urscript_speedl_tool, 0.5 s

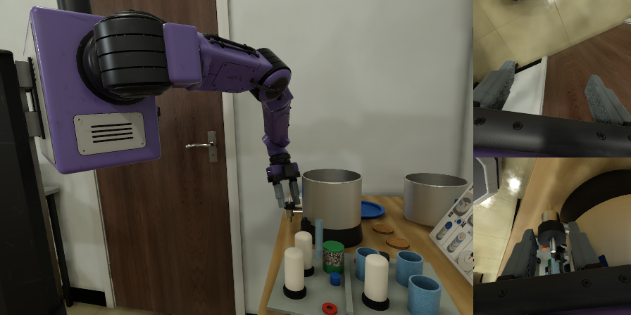R 151 300 823, 12 93 -33, 93 0 36, 43. L -344 86 1055, 0 100 0, -63 0 77, 94. Base. Camera 398, -1 17 98, 100 6 0

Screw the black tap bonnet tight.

speedl(in_tool([-0.002, -0.003, 0.002, -0.63, 0.00, -1.63]), a=5) # right
rq_move(139) # right
speedl(in_tool([0.000, 0.000, 0.000, 0.00, 0.00, 0.00]), a=5) # left
rq_move(0) # left
set_base([0.000, 0.000, 0.000])
